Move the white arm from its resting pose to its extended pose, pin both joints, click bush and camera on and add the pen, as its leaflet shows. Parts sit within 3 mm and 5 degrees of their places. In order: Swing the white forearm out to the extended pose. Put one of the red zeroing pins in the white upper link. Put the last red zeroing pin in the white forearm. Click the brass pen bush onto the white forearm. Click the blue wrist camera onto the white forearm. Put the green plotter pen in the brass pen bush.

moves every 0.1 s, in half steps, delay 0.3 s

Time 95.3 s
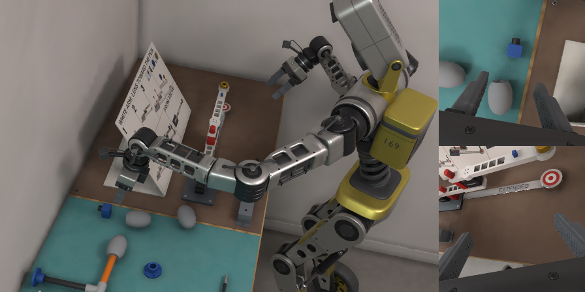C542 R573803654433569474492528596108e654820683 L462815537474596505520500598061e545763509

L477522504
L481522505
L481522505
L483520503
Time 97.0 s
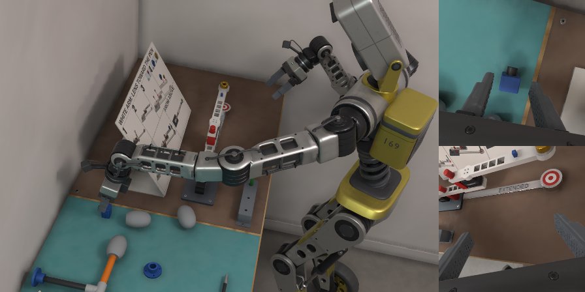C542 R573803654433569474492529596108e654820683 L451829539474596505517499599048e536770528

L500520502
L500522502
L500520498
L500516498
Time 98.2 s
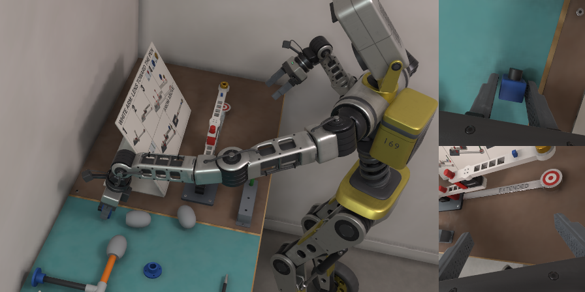C542 R573803654433569474492529596108e654820683 L451838539475597504516500599036e536773531

L500500500500500500470
hold
hold
hold
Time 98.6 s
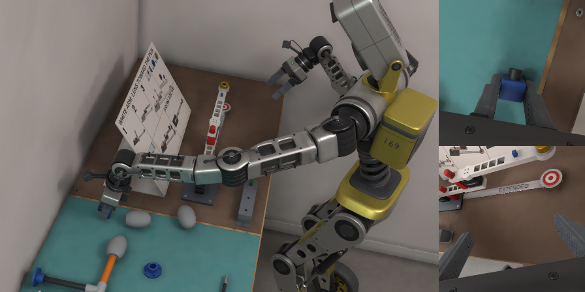C542 R573803654433569474492529596108e654820683 L451838539475597504516500599030e536773530

L500488500
L500476500
L500466500
L500460500
L500460500
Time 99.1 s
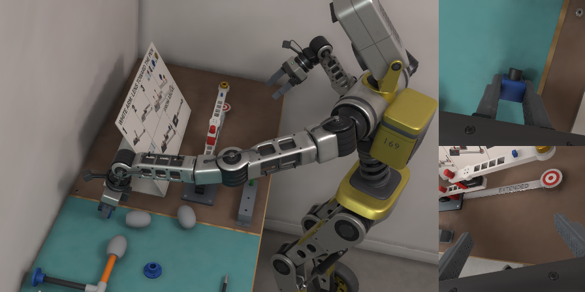C542 R573803654433569474492529596108e654820683 L451837539475597504516500599027e536773530

L500462500
L500466500
L505468497
L525470494500504500500
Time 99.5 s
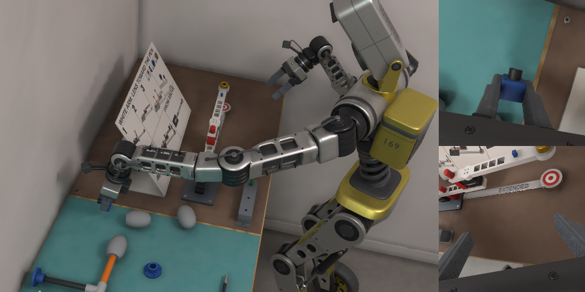C542 R573803654433569474492529596108e654820683 L451829539475597504516500599027e537770528

L546468492502506500500
L559468490502508500500
L558468492500508500500
L556468493500508498500
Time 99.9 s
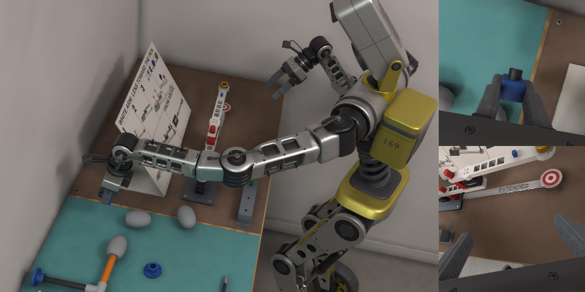C542 R573803654433569474492529596108e654820683 L453821539474597504517500599027e538767522

L554466493500508498500
L555466489500508498500
L557466487500508498500
L556468491500508498500
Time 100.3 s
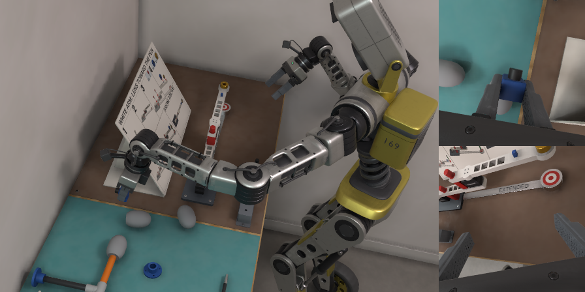C542 R573803654433569474492529595108e654820683 L466814537474596506522500598027e547764507

L556468495500510500500
L557472502500510500500
L557476510500510498500
L559478522500516498500
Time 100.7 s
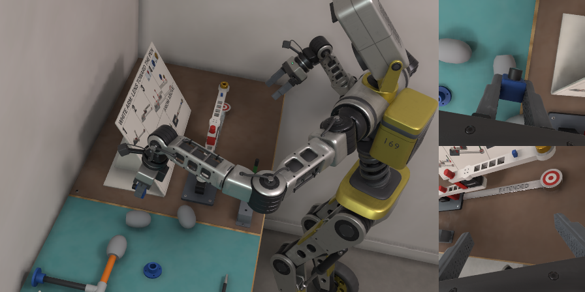C542 R573803654433569474492529596108e654820683 L478807534475597507528500596027e555760497

L561480533500524498500
L562482543502528500500
L560486553502528500500
L559488557500528498500e503504496
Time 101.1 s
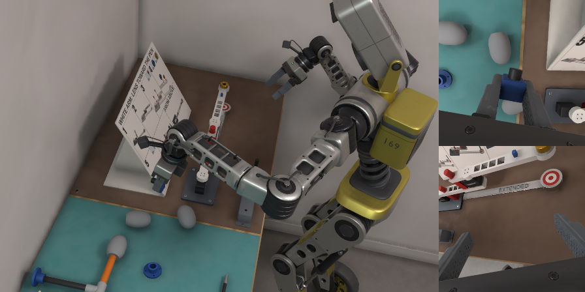C542 R573803654433569474492529596108e654820683 L490801537476597509537500593027e563756491

L559490559500530498500e496506501
L552490562500530500500e491506505
L546490563500528500500
L539494566500526498500
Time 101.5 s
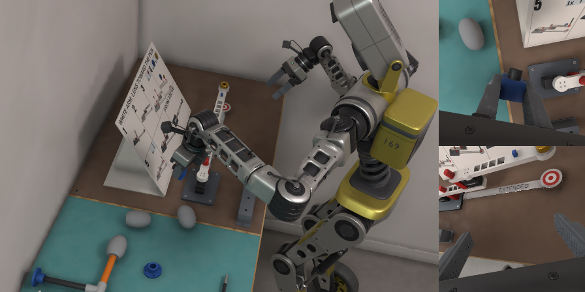C542 R573803654433569474492529596108e654820683 L504798547478597515555500583027e566755489

L533500569500524498500
L524502571500524500500
L520500572500524500500
L517500576502522500500
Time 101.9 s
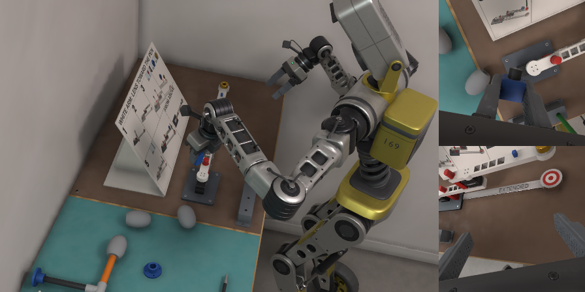C542 R573803654433569474492529596108e654820683 L514796561482597519572500569027e563757491

L515502578502522500500
L513502577500524500500e449508558
L511500577500524500500e453506561
L511500577502522500500e457504564
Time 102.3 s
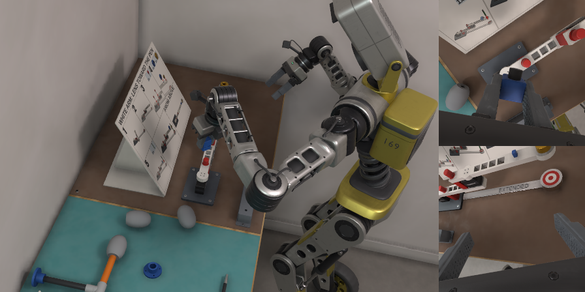C542 R573803654433569474492528596108e654820683 L519796577486597522583500556027e553759500

L513502577502522500500e463508561
Re502498498 L515502578500524500500
L515504576500524500500
L515502576500524500500e472504566
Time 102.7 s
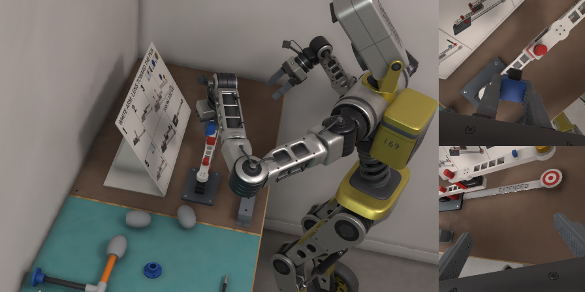C542 R573803654433570474492528596108e654820683 L522796594490597524592500540027e543761513

L514500573502522500500e477494565
Re500500500 L514500573502522500500e480500568
L513500575500524500500
L513502575500524500500
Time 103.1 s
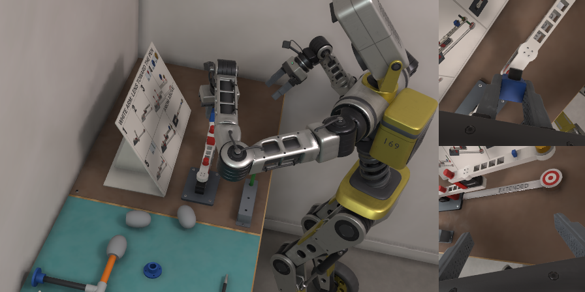C542 R573803654433569474492529596108e654820683 L526797611495597525597499523027e536763528

L514506571500522502500
L514502571502522502500
L514502571502522500500
L513504565500524500500
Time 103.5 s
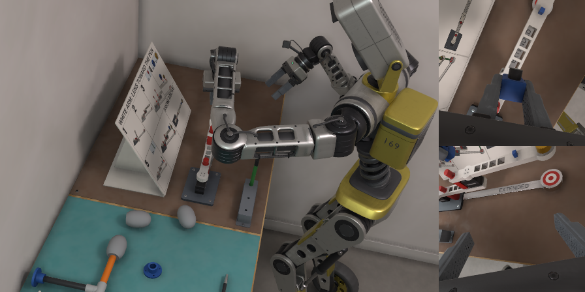C542 R573803654433569474492529596108e654820683 L529797627500597526600499505027e532764544

L511506557500522500500
L509508544502512500500
L508510536502504500500
L507514528
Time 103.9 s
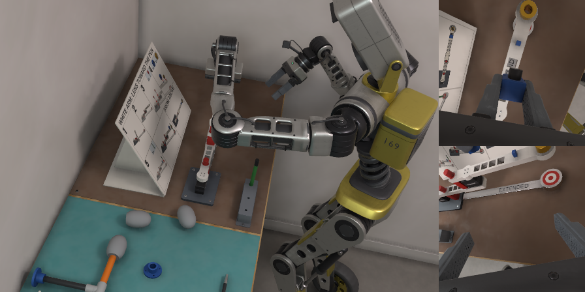C542 R573803654433570474492528596108e654820683 L532798643504597525599500488027e532764559

L506516521
L505518517
L502518514
L501516516
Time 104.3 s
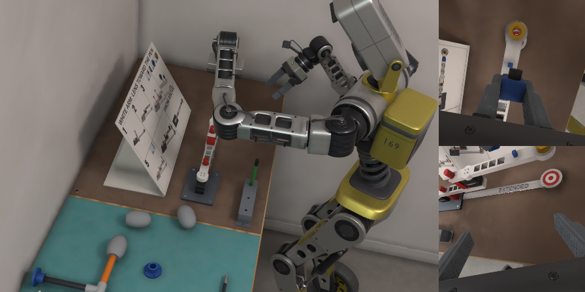C542 R573803654433569474492528596108e654820683 L534800651505597526598500482027e533765567

L504514515
L503510509
hold
hold
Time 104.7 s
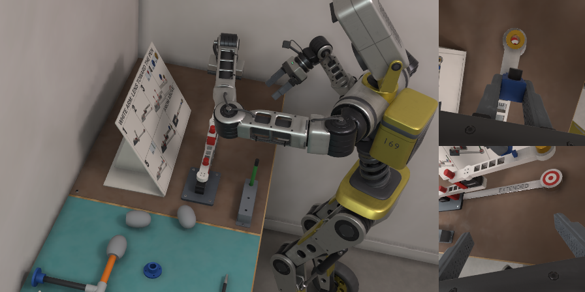C542 R573803654433569474492529596108e654820683 L534804655505597526598500482027e534767570

hold
L498500500
L498502500500498502500
L498504502
L496504501
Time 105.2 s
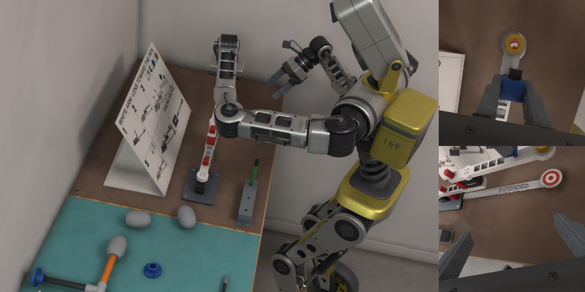C542 R573803654433569474492529596108e654820683 L535805656505596526598500482027e534767571

L496504499498498502500
L496504499
L498504500500498502500
Le498494498
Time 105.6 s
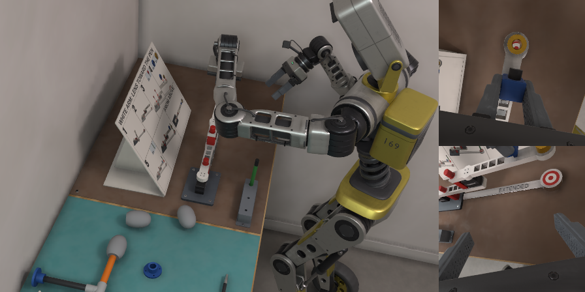C542 R573803654433569474492529596108e654820683 L534806656504597526599501483027e534767571

hold
hold
hold
L498500502
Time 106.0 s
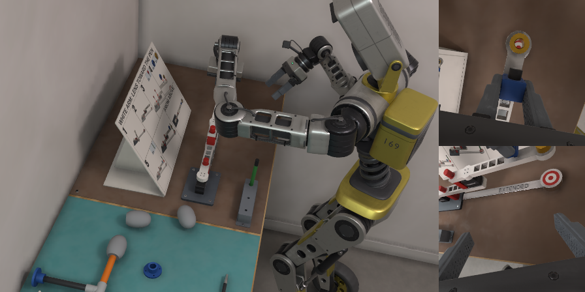C542 R573803654433569474492529596108e654820683 L534807656502597525599502484027e534767571

hold
L500500502
L500500502
hold
L500502500
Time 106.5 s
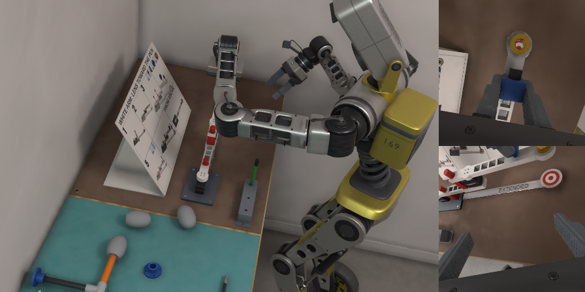C542 R573803654433569474492529596108e654820683 L533807656502597525599502484027e534766571

L500504500
hold
L498504500
L500504500
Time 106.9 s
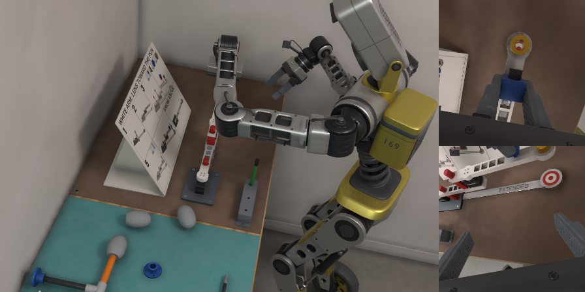C542 R573803654433569474492529596108e654820683 L533807656502597525599502484027e534767571

L500504500
L500506500
hold
L500506500
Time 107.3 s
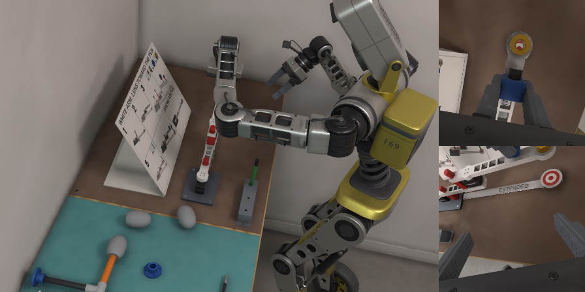C542 R573803654433569474492529596108e654820683 L533808656502597525599502484027e534767571

hold
hold
hold
hold
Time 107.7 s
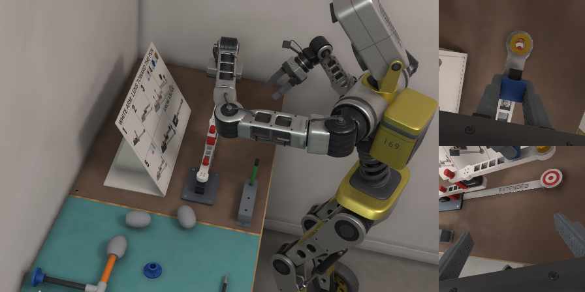C542 R573803654433569474492529596108e654820683 L533809656502597525599502484027e534767571

L500502500
L500504500
L500504500
L500504500
L500504500
L500504500
L500504500
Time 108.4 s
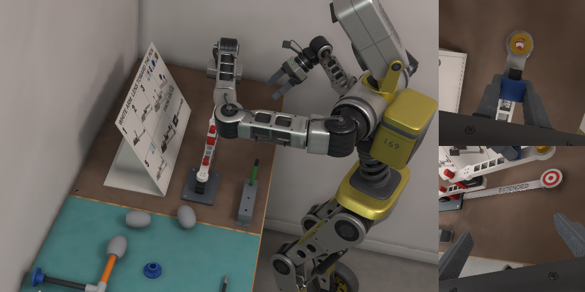C542 R573803654433569474492529596108e654820683 L533809656502597525599502484027e534768571

L500506500
L500506500
L500508502
L500508502
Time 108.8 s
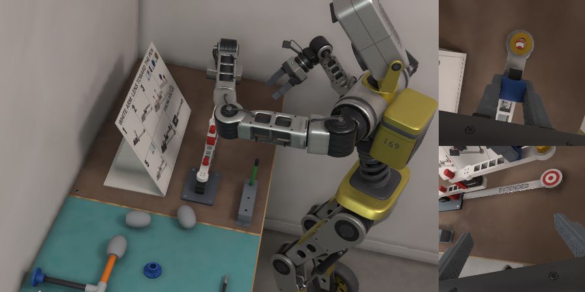C542 R573803654433569474492529596108e654820683 L533810656502597525599502484027e534768571

L500510502
L500512502
L500514502
L498516502
L498518502
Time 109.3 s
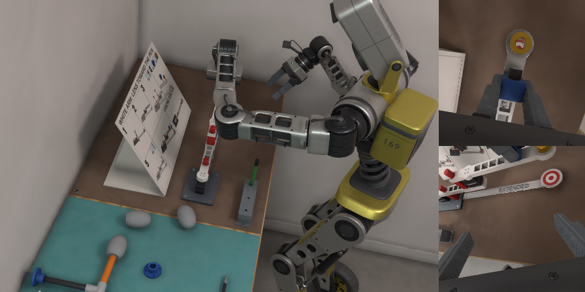C542 R573803654433569474492528596108e654820683 L533810656503597525599501484027e535768571

L498520502
hold
hold
hold
L500522502
hold
L500524502
L500526502
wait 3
L500524502
L500520502
L498518502
L498514502
L500510502
L500508502
L500504502
hold
L498502502
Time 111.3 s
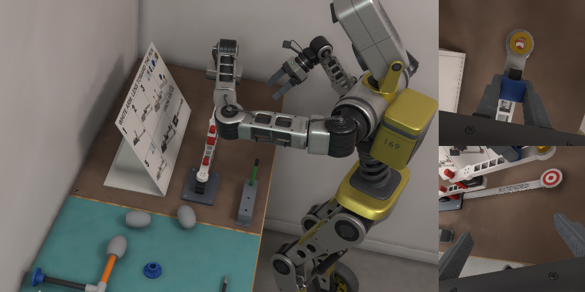C542 R573803654433569474492528596108e654820683 L533810656503597525599501484027e535769571

L498500502
hold
L500498502
L500496500
hold
L500496502
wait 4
L502494500
hold
L504494501
L504494501
L504494501500502500500
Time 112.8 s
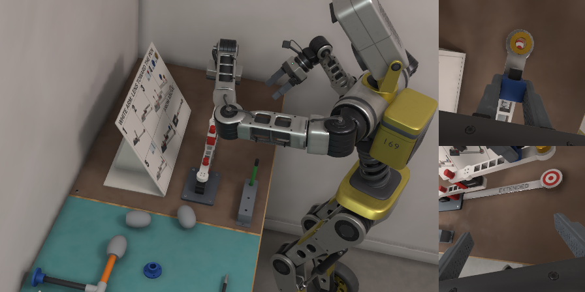C542 R573803654433569474492529596108e654820683 L533810656503597525599501484027e535769571

L504494499
L506494499
hold
L504504499
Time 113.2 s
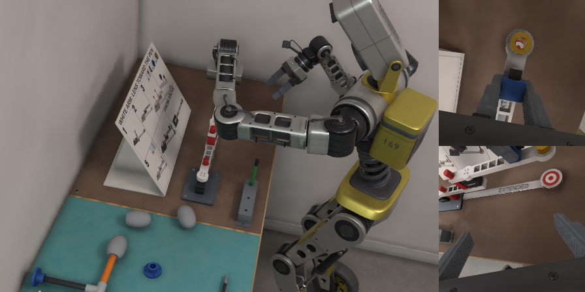C542 R573803654433569474492529596108e654820683 L534810656504597525599501484027e535769571

L502504498500502500500
hold
hold
hold
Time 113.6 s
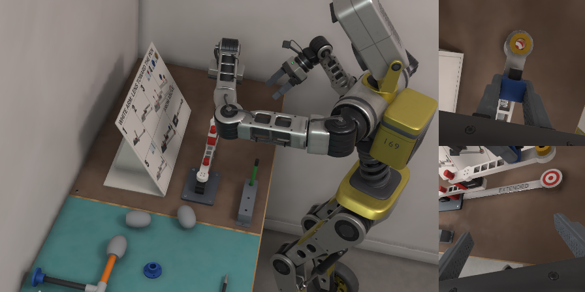C542 R573803654433569474492529596108e654820683 L535810656503597525599501483027e534768571

L500498500
L502496500
L502492500
L500490500
L500490500
L500492500
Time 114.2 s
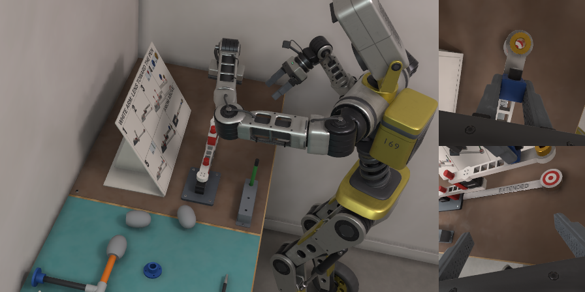C542 R573803654433569474492529596108e654820683 L535809656503597525598501483027e534768571

hold
hold
hold
hold
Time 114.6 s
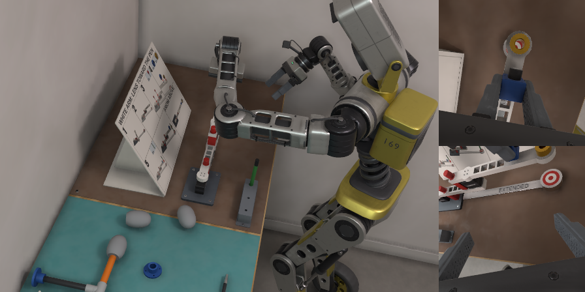C542 R573803654433569474492529596108e654820683 L535807656503597525598501482027e534767571

L500502500
L500504500
L500506500
L498506500
L498504500
L500504500
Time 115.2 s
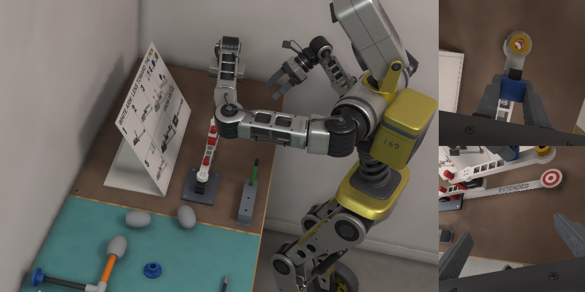C542 R573803654433569474492529596108e654820683 L535808656503597525598501482027e534768571

L502506500
hold
L500502500
L500502500
